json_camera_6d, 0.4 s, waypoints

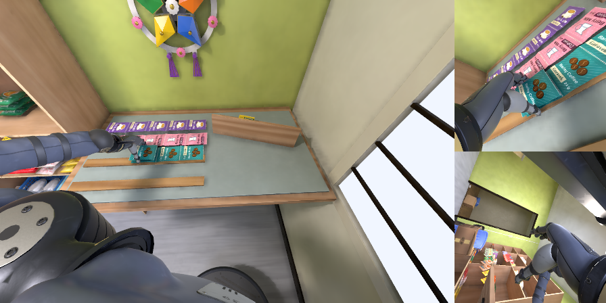R -209 449 443, -87 -37 33, -47 40 -79, 96, tips 15 -12 123, 21 106 124, 4 106 125, -13 107 122, -28 104 102. L -383 15 729, 0 65 76, 5 76 -65, 77, tips 15 -17 128, 21 -111 122, 4 -108 124, -13 -110 121, -27 -93 108. Base. Head 26 49. Camera 604, 0 -66 -75
{"right": {"position": [-0.209, 0.449, 0.443], "rotation": [-0.160, 0.839, 0.520, -0.473, 0.397, -0.787], "gripper": 0.096, "thumb": [0.015, -0.012, 0.123], "index": [0.021, 0.106, 0.124], "middle": [0.004, 0.106, 0.125], "ring": [-0.013, 0.107, 0.122], "little": [-0.028, 0.104, 0.102]}, "left": {"position": [-0.383, 0.015, 0.729], "rotation": [0.999, -0.041, 0.035, 0.054, 0.756, -0.653], "gripper": 0.077, "thumb": [0.015, -0.017, 0.128], "index": [0.021, -0.111, 0.122], "middle": [0.004, -0.108, 0.124], "ring": [-0.013, -0.110, 0.121], "little": [-0.027, -0.093, 0.108]}, "base": [0.000, 0.000, 0.000], "head": [0.450, 0.849]}

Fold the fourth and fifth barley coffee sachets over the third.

{"right": {"position": [-0.209, 0.449, 0.443], "rotation": [-0.160, 0.839, 0.520, -0.473, 0.397, -0.787], "gripper": 0.096, "thumb": [0.015, -0.012, 0.123], "index": [0.021, 0.106, 0.124], "middle": [0.004, 0.106, 0.125], "ring": [-0.013, 0.107, 0.122], "little": [-0.028, 0.104, 0.102]}, "left": {"position": [-0.382, 0.019, 0.732], "rotation": [0.999, -0.040, 0.034, 0.053, 0.757, -0.651], "gripper": 0.062, "thumb": [0.016, -0.053, 0.123], "index": [0.021, -0.094, 0.127], "middle": [0.005, -0.095, 0.126], "ring": [-0.013, -0.105, 0.122], "little": [-0.028, -0.093, 0.108]}, "base": [0.000, 0.000, 0.000], "head": [0.450, 0.849]}
